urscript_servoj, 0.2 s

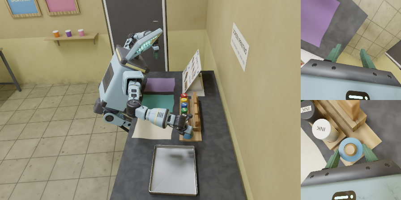R joints 111 109 -87 76 126 -76 -79, 325 -699 47, 39 33 -86, 65 -76 0, 66. L joints 155 66 -98 123 -68 100 -121, 402 301 183, 0 0 -100, 0 100 0, 60. Torso joints 308. Base. Camera -110 -1704 1112, 16 80 -58, 96 -26 -9
servoj([1.9415, 1.8968, -1.5116, 1.3241, 2.2053, -1.3218, -1.3802]) # right
rq_move(101) # right
servoj([2.7113, 1.1438, -1.7141, 2.1503, -1.1797, 1.7496, -2.1157]) # left
rq_move(116) # left
set_torso([0.308])
set_base([0.000, 0.000, 0.0000])

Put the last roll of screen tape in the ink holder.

rq_move(60) # right
set_base([0.000, 0.000, -0.0002])
